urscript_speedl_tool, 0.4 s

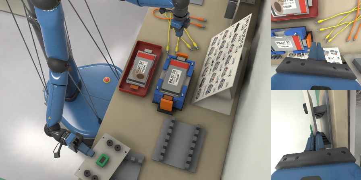R -220 1624 574, 84 2 -55, -1 100 1, 8. L 189 1482 1131, 5 100 -3, 56 0 83, 4. Base. Camera 1677, -1 87 48, 100 2 0

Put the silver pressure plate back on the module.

speedl(in_tool([0.001, -0.020, 0.000, 0.01, 0.00, 0.00]), a=5) # right
rq_move(254) # right
speedl(in_tool([0.000, 0.000, 0.000, 0.00, 0.00, 0.00]), a=5) # left
rq_move(236) # left
set_base([0.000, 0.000, 0.000])
